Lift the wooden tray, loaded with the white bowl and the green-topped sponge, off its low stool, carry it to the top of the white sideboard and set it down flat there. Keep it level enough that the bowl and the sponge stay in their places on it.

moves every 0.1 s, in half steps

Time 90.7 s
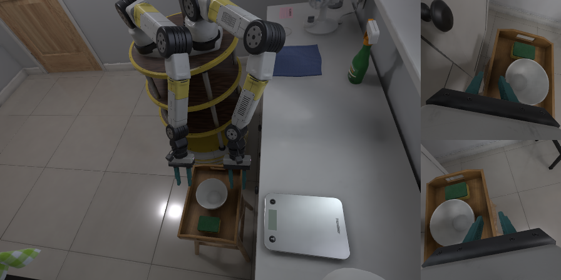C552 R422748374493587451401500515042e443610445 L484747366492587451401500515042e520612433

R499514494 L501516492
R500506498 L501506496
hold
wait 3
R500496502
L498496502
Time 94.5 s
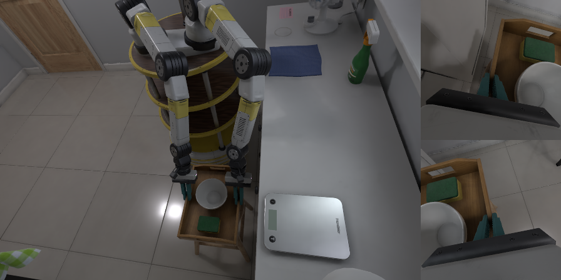C552 R422767365493587451401500515011e435632442 L483767356492587451401500515011e509631429

R496492503 L500492502
R496484503 L500484502
R498470500 L502470500
R498462500 L502460498
R498466500 L502464500
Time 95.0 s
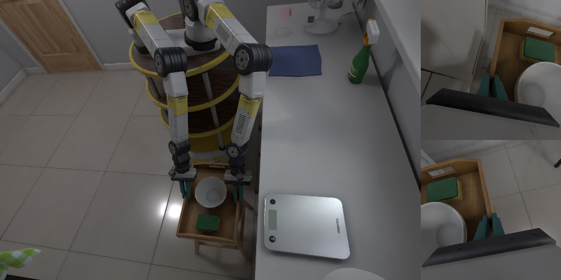C552 R421762365493587451401500515011e435627442 L482761356492587451401500515011e509627429

R498476500 L502474500
R498486500
hold
hold
R499484504 L501482504e509494505
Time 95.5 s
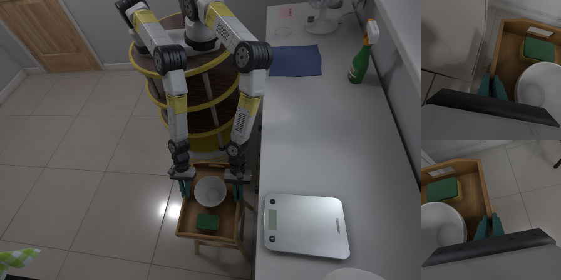C552 R421760365492587451401500515011e436624442 L482760356492587451401500515011e510624429

R497472509 L501470508e515482506
R500454514 L502452514e515462504
R499440520 L503438520e517446505
R500422526e522426510 L502420524e520428509
R499408531 L503408528e518414513
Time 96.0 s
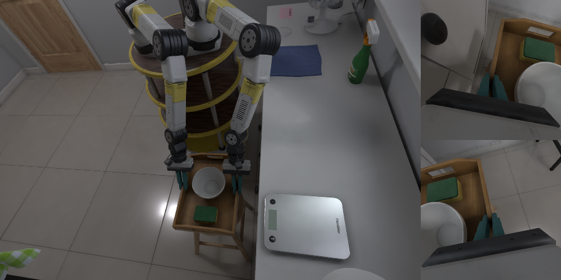C552 R422744370493587451401500515011e440610443 L483744361492587451401500515011e516612431

R499400533 L503398532
R500398535 L504396534
R500396535 L502396534
R500396535 L504394534
R500394536 L504394534
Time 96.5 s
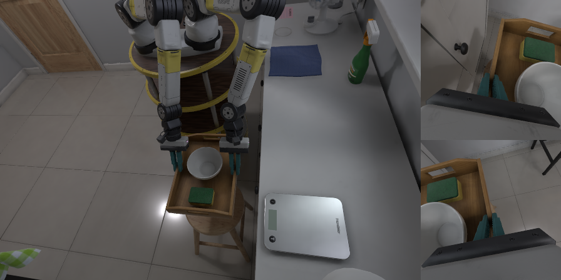C552 R422717379493587451401500515011e443583450 L483717370492587451401500515011e518585437

R500394536 L502396534e497406539
R502396534 L504396534
R506396534 L508396533498500498500
R514398532 L518398531
R527400530 L529400529
